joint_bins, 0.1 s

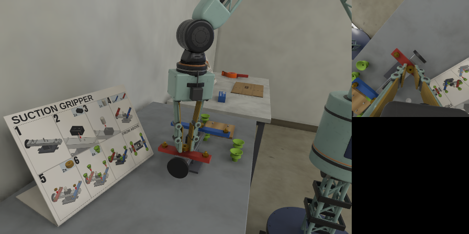R joints 53 48 97 0 36 -91, 523 -658 129, 0 0 -100, 61 -80 0, 27. Torso joints 240. Base. Camera 1178 -485 500, -88 -28 -38, -33 94 6

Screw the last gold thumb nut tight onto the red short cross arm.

128 128 128 128 128 160 26 128 128 128 128
